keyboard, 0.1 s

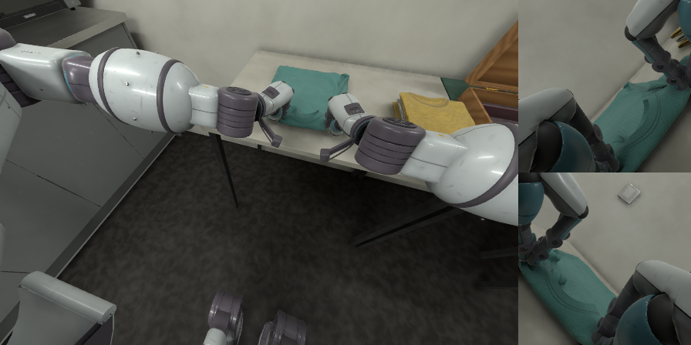R 224 371 420, 14 86 49, -11 -48 87, 0, tips 21 48 153, 30 61 154, 6 60 153. L 66 371 473, 14 86 48, -56 47 -68, 0, tips 21 -51 154, 32 -60 154, 6 -65 155. Base. Head 17 57. Camera 411, 0 84 55, 100 0 0

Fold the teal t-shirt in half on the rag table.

R> thumb -1 -4 2 index 0 3 2 middle 0 2 0 L> thumb -1 4 3 index 1 -4 2 middle -1 -3 2
